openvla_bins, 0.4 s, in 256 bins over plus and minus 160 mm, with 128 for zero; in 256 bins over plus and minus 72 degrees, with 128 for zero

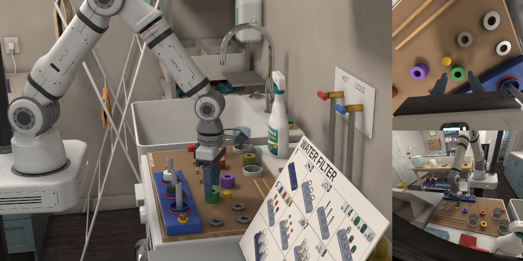R 43 147 1556, 3 94 33, -35 32 -88, 50. Base. Camera 708, -3 -94 -33

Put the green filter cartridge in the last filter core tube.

128 140 132 128 128 128 23 128 128 128
